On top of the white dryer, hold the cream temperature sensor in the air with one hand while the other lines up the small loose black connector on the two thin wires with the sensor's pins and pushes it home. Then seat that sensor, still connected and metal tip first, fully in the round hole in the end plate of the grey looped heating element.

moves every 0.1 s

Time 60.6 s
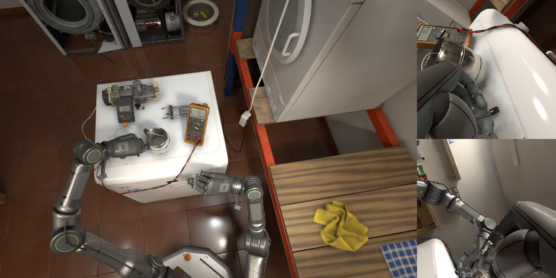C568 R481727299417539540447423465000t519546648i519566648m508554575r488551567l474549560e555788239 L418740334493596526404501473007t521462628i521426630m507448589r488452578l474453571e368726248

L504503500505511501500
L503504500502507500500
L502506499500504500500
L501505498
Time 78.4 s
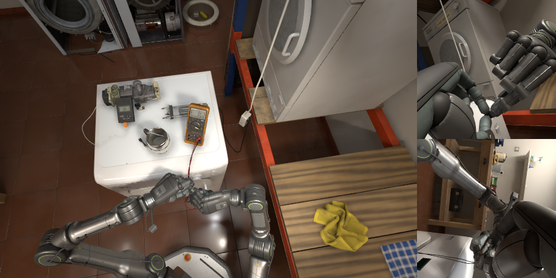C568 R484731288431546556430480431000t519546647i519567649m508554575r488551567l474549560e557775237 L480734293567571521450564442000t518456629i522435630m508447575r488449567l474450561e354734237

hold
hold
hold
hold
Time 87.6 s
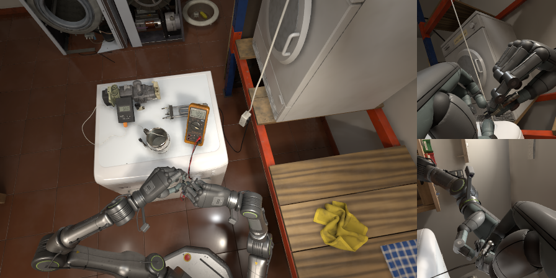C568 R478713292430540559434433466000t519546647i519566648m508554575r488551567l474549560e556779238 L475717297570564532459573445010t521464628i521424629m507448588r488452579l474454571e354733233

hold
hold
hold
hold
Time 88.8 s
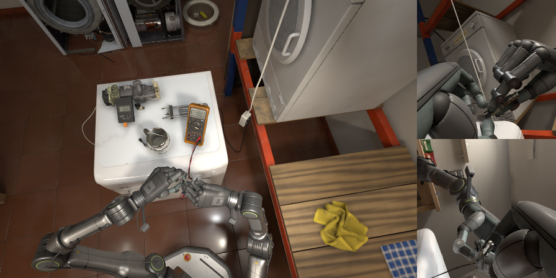C568 R478713292430540559434433466000t519546647i519566648m508554575r488551567l474549560e556779238 L475717297570564532459573445010t521464628i521424629m507448588r488452579l474454571e354733233

Lt500498499i500502499m500500499r500500499l501500499
Lt500499500i500501500m500499500r500501500l501500500
Lt500502500m500500501
Lt500499500i500502500m500500499r500500499l500500499
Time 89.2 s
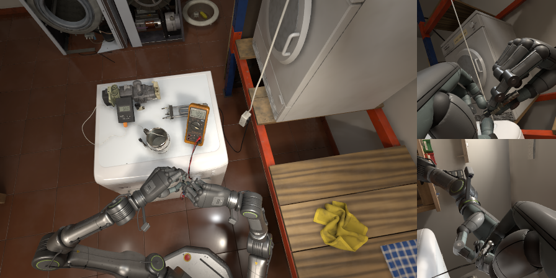C568 R478713292430540559434433466000t519546647i519566648m508554575r488551567l474549560e556779238 L475718297570564532459573445008t521463628i521426629m507448588r488453578l475454571e354734234

Lt500500501i500501500m500500501r500499500l500499500
Lt500501500
Lt500497499i500503499m500500499r500500499l501500500
Lt500498500i500503500m499500500r500500501l500500501
Lt500496501i500504501m500500501
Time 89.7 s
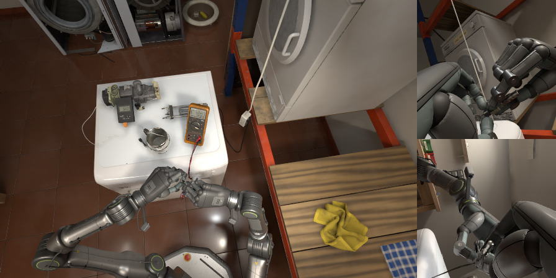C568 R478713292430540559434433466000t519546647i519566648m508554575r488551567l474549560e556779238 L475718297570564532459573445004t521461628i521429629m507449587r488452578l475453571e354734234

Lt500497501i500504501m500500501r500500501
Lt500497500i501505500
Lt500497500i501506500l501500500
Lt500496500i501505500
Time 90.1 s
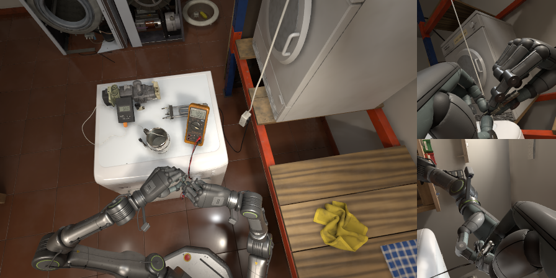C568 R478713292430540559434433466000t519546647i519566648m508554575r488551567l474549560e556779238 L475718297570564532459573445000t521458628i522433630m507449588r488452579l474453571e354734234

Lt500500499i500501499
Lt501493496i501507495m500500498r500500498l500500498
Lt502486491i503514490m500500496r500500496l500500497
Lt502482490i503517489l501500497
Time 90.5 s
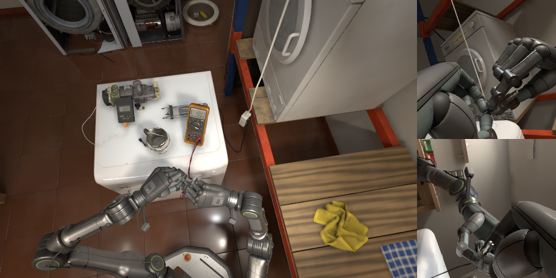C568 R478713292429540559434433466000t519546647i519566649m508554575r488551567l474549560e556779238 L475718297570564532459573445000t521456627i522435629m508448585r488452576l475453569e354733234

Lt502482490i504517489m500500496r500500496l501499497
Lt502483491m500500496r500500497l501499497
Li503517490m500500496r500500497l500500497
Lm500500496r500500497l500500497
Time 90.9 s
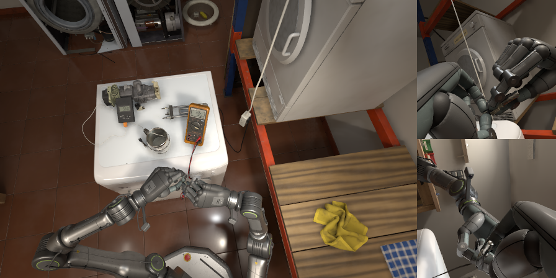C568 R478713292429540559434433466000t519546647i519566649m508554575r488551567l474549560e556779238 L475718297570564532459573445000t521455627i522435629m508448581r488452573l475453565e354733234

Lm500500496r500499497
Rt503528488i506471486 Lm500500496r500499497l500499497
Rt501510497i502490496
Rt500499500i500501500 Lm500499498r500499497l500499498
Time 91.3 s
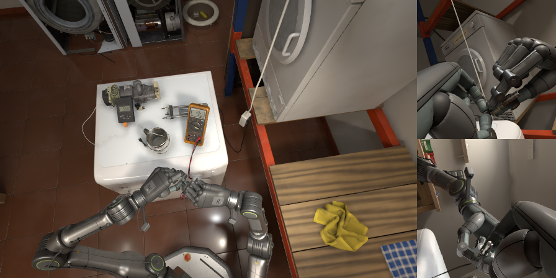C568 R478713292429540559434433466000t519545648i519567649m508554575r488551567l474549560e556779238 L475718297570564532459573445000t521455627i522435629m508448576r489451569l474452562e354733234

hold
hold
Rt500500499i500500499 Li504518489m500499499r499498499l500499499
Rt500498500i500502500
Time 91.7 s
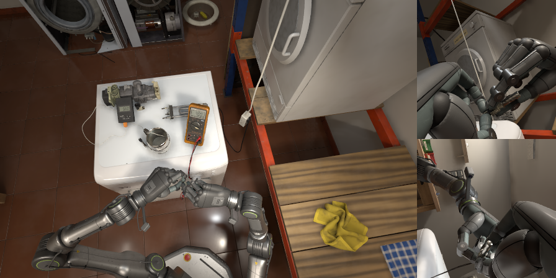C568 R478713292430540559434433466000t519544648i519569649m508554575r488551567l474549560e556779238 L475718297570564532459573445000t521455627i522435629m508447575r488450567l474451561e354733234

Rt499492500i499507500m500499503r500498503l501499502
Rt499488500i499512500m500498505r500497504l500499504
Rt499491500i499509500m500499509r500498508l501497505
Ri499503500r500500505l501498506
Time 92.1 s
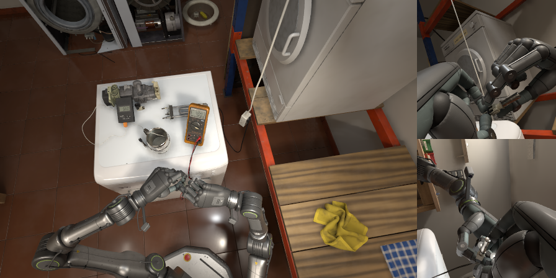C568 R478713292430540559434433466015t518533648i518580649m508552582r488549573l474547565e556779238 L475718297570564532459573445000t520455627i522435629m508447575r488449567l474450561e354734234

Rr500500503l500500504
Rm499500503r500500502l500500504
Rt500501500r500500502
R501499498m500500503r500500502l501500502
R503498494m500500503r500500502
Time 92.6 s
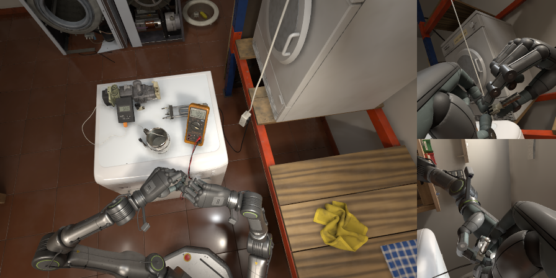C568 R478713292430540559434433466014t518533648i518579649m507552586r488549576l474547570e556779238 L475718297570564532459573445000t520455627i522435629m508447575r488449567l474450561e354734234

R506496490l501500501
R510494485r500499502
R514493480
R517492476
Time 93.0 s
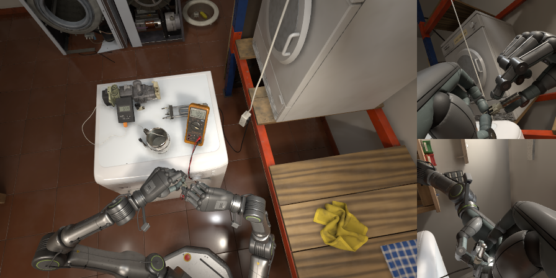C568 R481712287430540559434433466014t518533648i518579649m507552588r488548578l475547571e559779237 L475718297570564532459573445000t520455627i522435629m508447575r488449567l474450561e354734234

R518491474
R516492477
R512494482
R507496490
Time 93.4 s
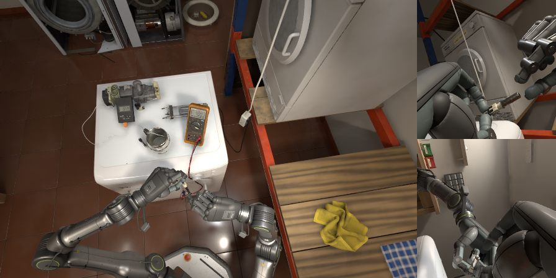C568 R487709280430539559434433466014t518533648i518579649m507552588r488548578l475547571e565779236 L475718297570564532459573445000t520455627i522435629m508447575r488449567l474450561e353734234

hold
hold
R500499498
hold
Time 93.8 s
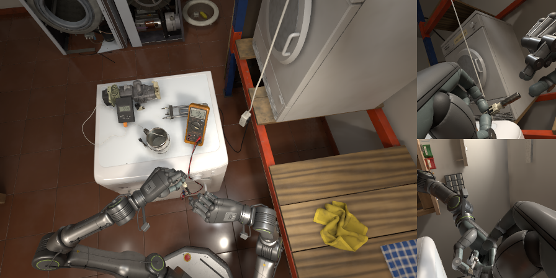C568 R487709279430540559434433466014t518533648i518579649m507552588r488548578l475547571e566779235 L475718297570564532459573445000t520455627i522435629m508447575r488449567l474450561e353734234

hold
R500497499 L501496499
R500492499e499494500 L501492499e501492500
R500486498e499488500 L500486498e501486501
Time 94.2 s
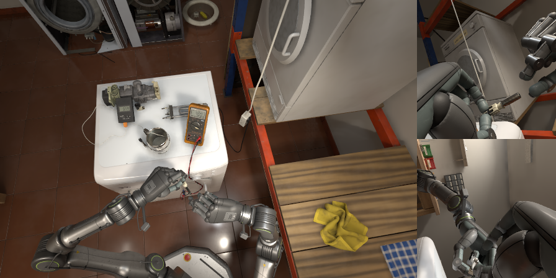C568 R487708279429540559434433466014t518533648i518579649m507552588r488548578l475547571e566778235 L475716298570564532459573445000t520455627i522435629m508447575r488449567l474450561e354732233

R500481498e500482501 L500480498e499482503
R500477498e500478500 L500476498e500477501
R501472499e499473500 L500471499e503472497
R501471499e499472499 L500470499e503472496
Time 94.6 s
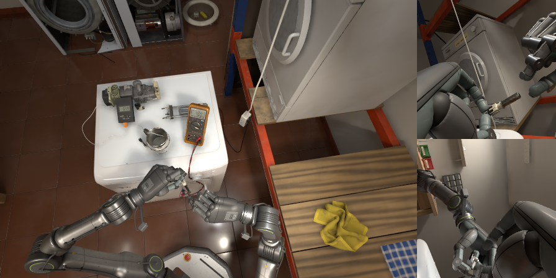C568 R487701279430540559434433466014t518533648i518579649m507552588r488548578l475547571e566770235 L475709297570564532459573445000t520455627i522435629m508447575r488449567l474450561e354725233

R500472498e499474500 L500472498e502473498
R500475499e499476500 L500475498e501475501
R500475499e499476500 L500475499e501476501
R500476499e499477500 L500475499e501476501
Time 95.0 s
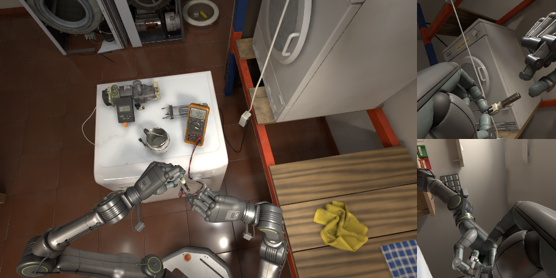C568 R487690279430540559434433466014t518533648i518579649m507552588r488548578l475547571e566761235 L475699297570564532459573445000t520455627i522435629m508447575r488449567l474450561e355716232

R500476498e499478500 L500476499e500477502
R500477498e499479501 L500476498e500477502
R500477498e499478501 L500477498e500477503
R500477498e499478501 L500476498e500477502
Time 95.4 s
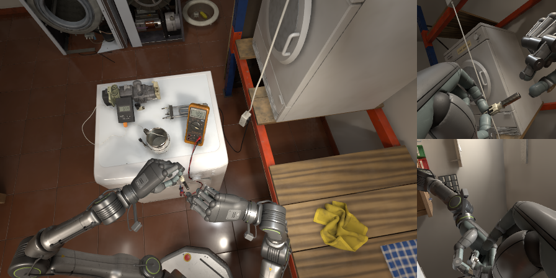C568 R487683279430540559434433466014t518533648i518579649m507552588r488548578l475547571e566753235 L475692297570564532459573445000t520455627i522435629m508447575r488449567l474450561e355708232

R500476498e499478500 L500476498e500477502
R500476499e499478500 L500476499e501476502
R500476499e499477500 L500476499e501476502
R501478498e500479501 L500478499e500478503
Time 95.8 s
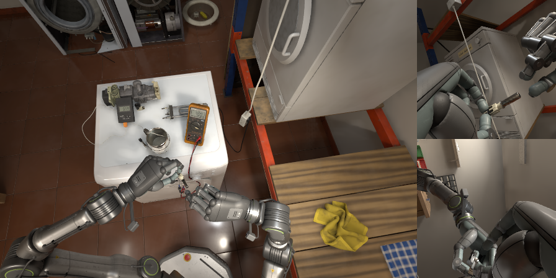C568 R487674279430540559434433466014t518533648i518579649m507552588r488548578l475547571e566745235 L475682298570564532459573445000t520455627i522435629m508447575r488449567l474450561e355699232

R501478498e500480501 L500478498e500478503
R501478498e500480501 L500477498e500478503
R500476499e499477500 L501475498e501476501
R500476498e499477501 L500476498e500476502
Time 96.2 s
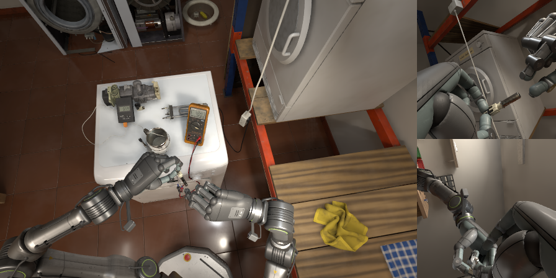C568 R487666279430540559434433466014t518533648i518579649m507552588r488548578l475547571e566737235 L475675297570564532459573445000t520455627i522435629m508447575r488449567l474450561e355692232

R500476498e499477500 L500476498e500476502
R500476498e499477501 L500476498e500477503
R500475499e499477500 L500475499e501475502
R500476498e499478501 L500476499e500477503
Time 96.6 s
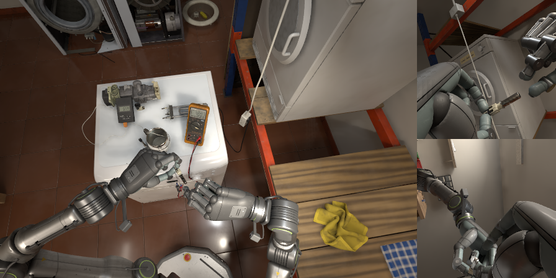C568 R487659279430540559434433466014t518533648i518579649m507552588r488548578l475547571e566729235 L475667297570564532459573445000t520455627i522435629m508447575r488449567l474450561e355683232

R500476498e499478501 L500476499e500477502
R500476498e499478500 L500476498e500477502
R500477498e499478501 L500476498e500476502
R501479498e499481501 L500479498e499479505
